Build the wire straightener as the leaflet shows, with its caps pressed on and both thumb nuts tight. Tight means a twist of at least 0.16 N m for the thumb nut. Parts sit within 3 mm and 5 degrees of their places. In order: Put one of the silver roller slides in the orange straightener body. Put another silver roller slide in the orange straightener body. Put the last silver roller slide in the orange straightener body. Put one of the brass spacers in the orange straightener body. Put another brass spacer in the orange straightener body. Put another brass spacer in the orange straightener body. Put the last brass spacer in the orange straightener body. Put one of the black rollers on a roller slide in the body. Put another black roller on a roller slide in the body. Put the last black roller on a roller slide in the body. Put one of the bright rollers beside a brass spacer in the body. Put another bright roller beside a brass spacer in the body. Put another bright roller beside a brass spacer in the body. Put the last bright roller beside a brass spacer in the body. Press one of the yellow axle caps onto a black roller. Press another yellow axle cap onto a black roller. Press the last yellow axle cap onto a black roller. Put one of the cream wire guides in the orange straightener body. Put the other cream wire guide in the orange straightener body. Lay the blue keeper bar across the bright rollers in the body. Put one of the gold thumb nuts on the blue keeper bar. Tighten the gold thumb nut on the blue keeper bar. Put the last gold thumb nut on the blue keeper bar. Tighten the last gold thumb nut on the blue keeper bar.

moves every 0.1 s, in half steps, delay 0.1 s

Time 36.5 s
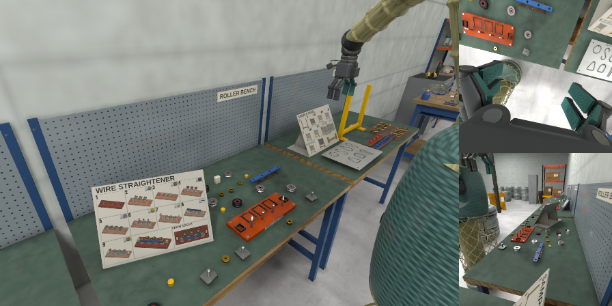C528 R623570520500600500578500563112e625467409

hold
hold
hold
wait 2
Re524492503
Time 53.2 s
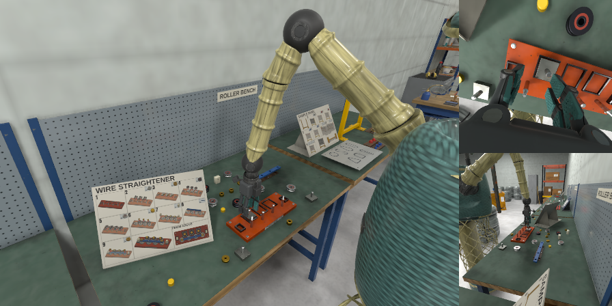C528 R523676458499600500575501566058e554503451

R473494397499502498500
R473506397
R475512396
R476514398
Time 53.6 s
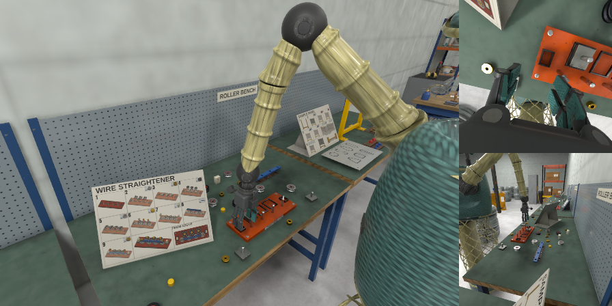C528 R518675436500600500576500565063e549501432

R477520407500502500500
R480526421
R488528450e478526479
R495526479e483522507
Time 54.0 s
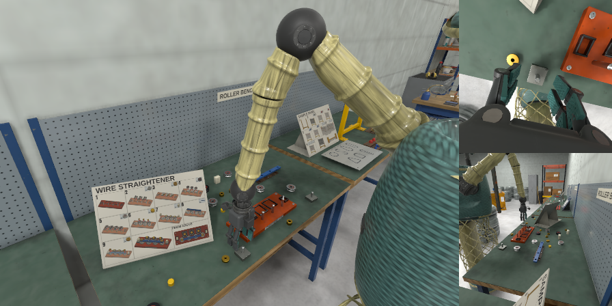C528 R513680417500600501576499565063e542505414

R499516498e491514511
Re497504507
R501500497498500501500
R501498497
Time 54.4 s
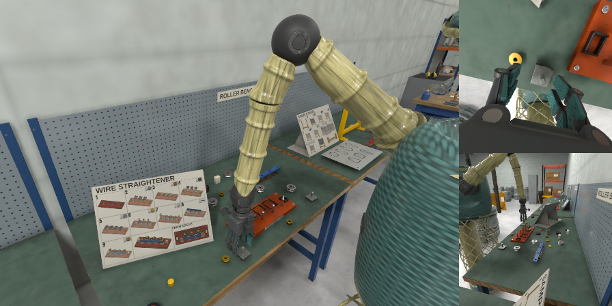C528 R513683416500600500576500565063e540508415

hold
hold
hold
R500500500
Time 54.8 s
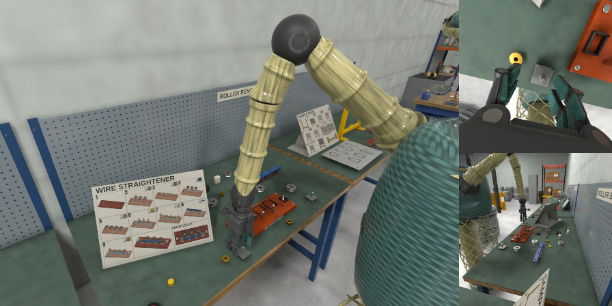C528 R513683416500600500576500565063e540508416

R501498502
R510490510
R520482518
R517494515
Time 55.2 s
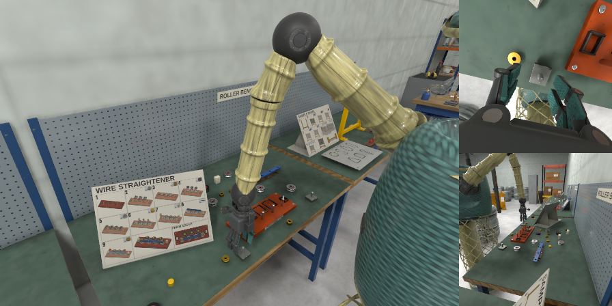C528 R514681417500600500576500564063e541507416

R510510508
R502512503
hold
hold
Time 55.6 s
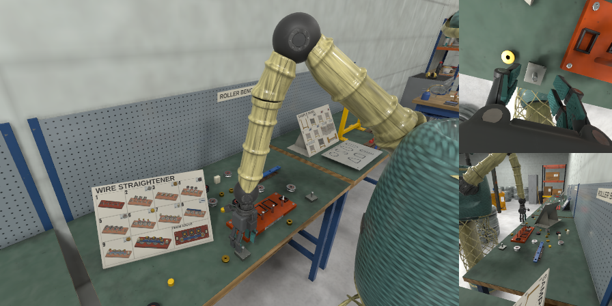C528 R516682419500600500576500565063e541507418

hold
hold
hold
hold
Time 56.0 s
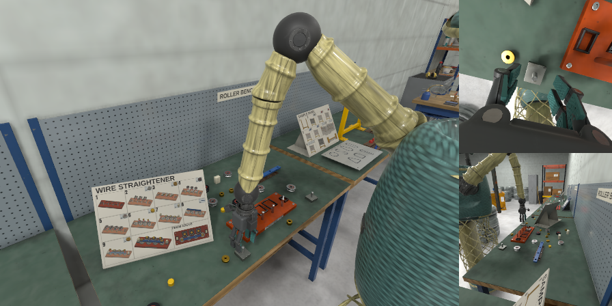C528 R516682419500600500576500565063e541507418

R499518498
R499536498
R499546498
R501546497
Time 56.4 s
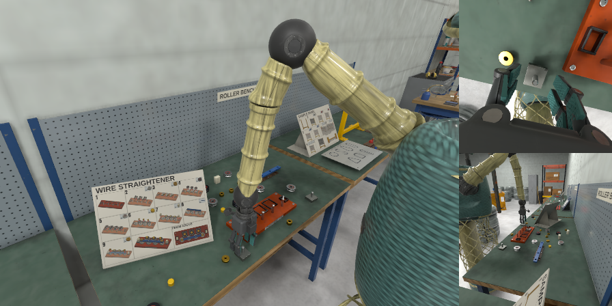C528 R516687419500600500576500565063e539510418

R501536497
R502522499
hold
R500502500
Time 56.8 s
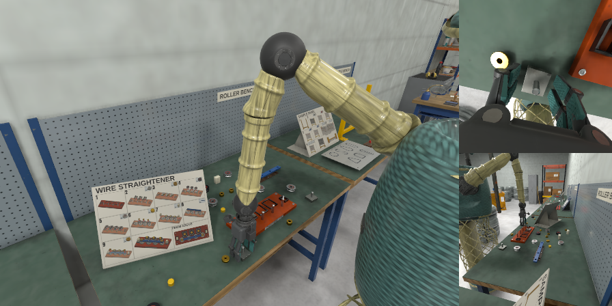C528 R516694418500600500576500565063e534517418

hold
R500500500500500500471
hold
hold
hold
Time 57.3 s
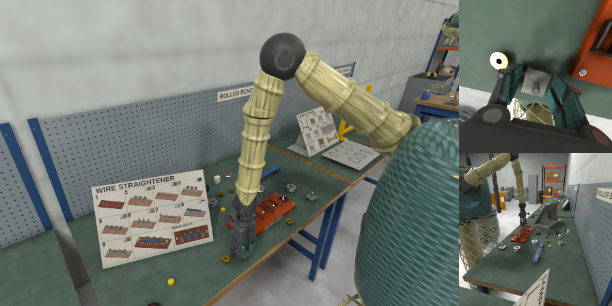C528 R516694418500600500576500565057e534518418

hold
hold
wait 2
R501476502
R503450508
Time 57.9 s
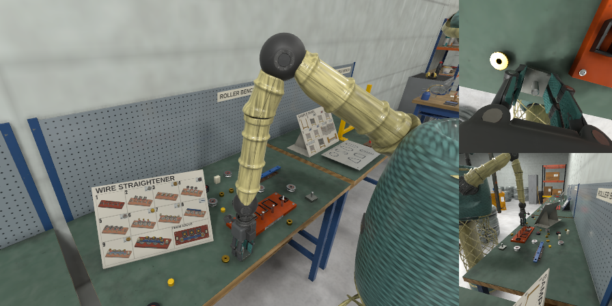C528 R516694418500600500576500565043e534518418

R510430522500498500500
R517422539
R522430560
R528446576
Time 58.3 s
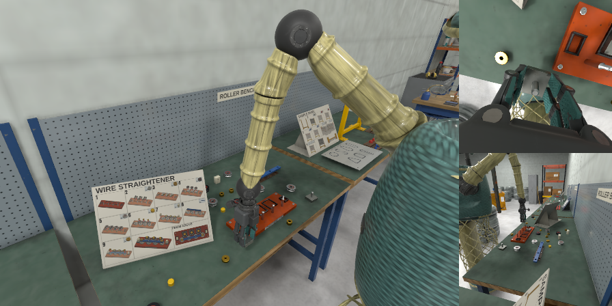C528 R519679425499600500576501565043e543505422

R532464585
R535478590
R536488592502498499500
R534496593
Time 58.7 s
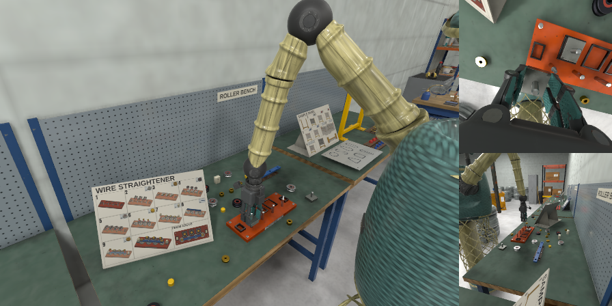C528 R526672444500600499576501566043e553497437

R536500594
R536502594
R536508592
R535518587
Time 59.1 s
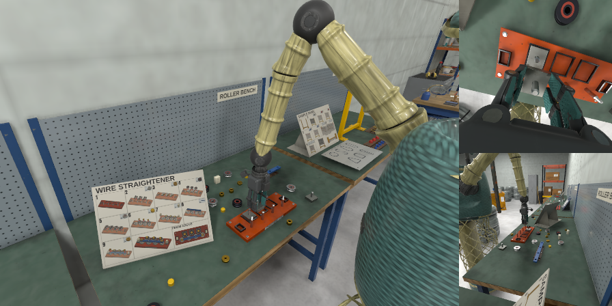C528 R534672464500600499575501566043e561497454

R527534571502498499500
R518548551
R509544528
R503528508
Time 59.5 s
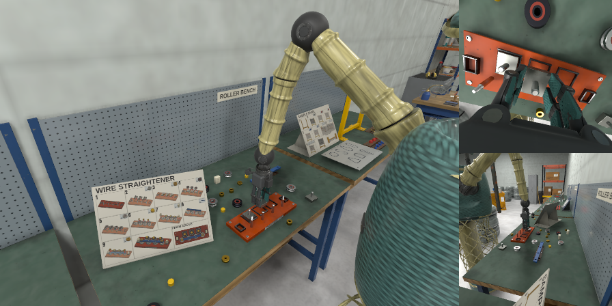C528 R539680478500600499575500567043e563504468

R502512499
R501502497
hold
hold
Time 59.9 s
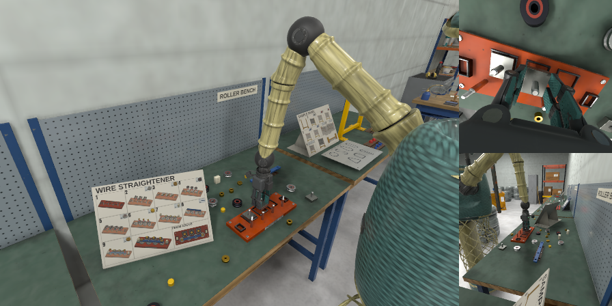C528 R539683479500600500575500567043e561508469

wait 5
R499498498
hold
hold
hold
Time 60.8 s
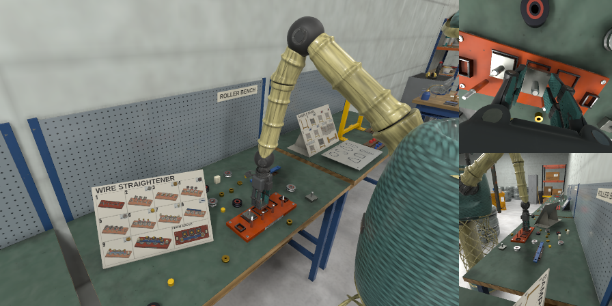C528 R539683479500600500575500567043e561507469

R500518500
R500534500500502500500
R498534501
R500524500
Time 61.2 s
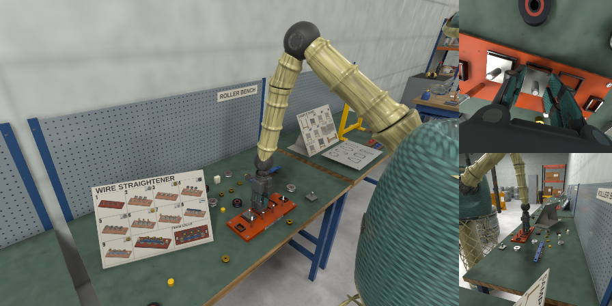C528 R539687479500600500575500566043e558511470

R500512500
hold
hold
R500502500500500500510
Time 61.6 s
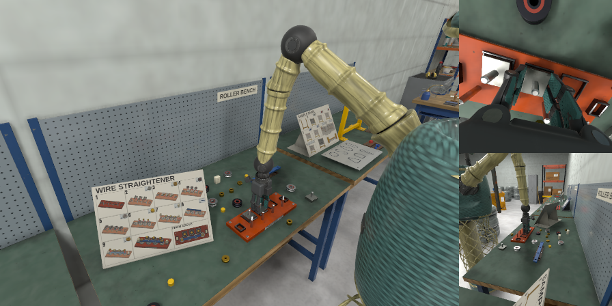C528 R539690479500600500575500566043e557514471

R500502500500500500507
hold
hold
hold
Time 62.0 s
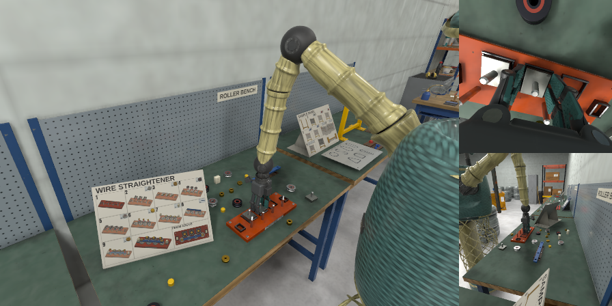C528 R539690479500600500575500566050e557514471

hold
R502474499500496500500
R506446501500490500500
R527430508500472500500
R554430519500456500513
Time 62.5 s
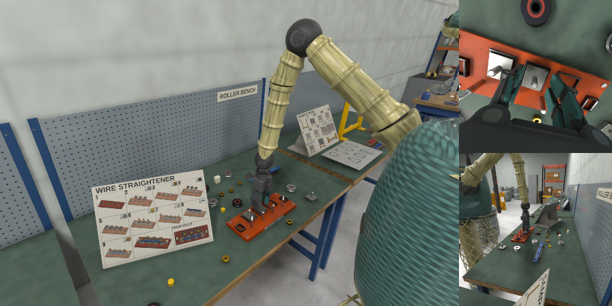C528 R540683479500600500571500571050e560509470

R578450529500448500500
R593476536500446500500
R599494539501446497500
R601500538501446497500
